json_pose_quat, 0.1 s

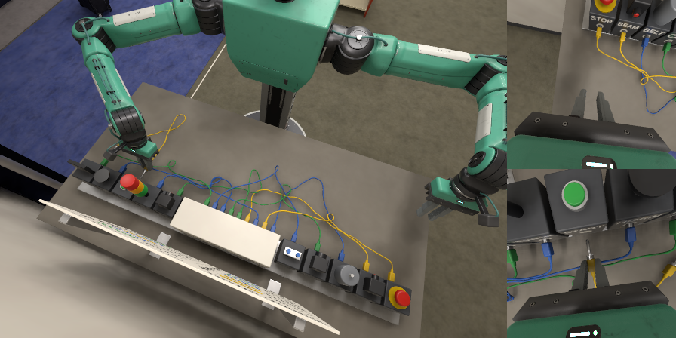R 599 -286 61, 25 1 -97, 1 -100 -1, 14. L 465 597 186, 27 0 -96, 1 -100 1, 21. Base. Camera 784 187 819, -38 -13 -91, -37 93 2
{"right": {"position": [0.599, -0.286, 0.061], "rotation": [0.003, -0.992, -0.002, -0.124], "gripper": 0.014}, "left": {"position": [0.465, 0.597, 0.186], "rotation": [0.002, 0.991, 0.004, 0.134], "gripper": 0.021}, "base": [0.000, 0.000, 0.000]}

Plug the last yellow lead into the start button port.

{"right": {"position": [0.603, -0.286, 0.061], "rotation": [-0.001, -0.992, -0.003, -0.126], "gripper": 0.000}}
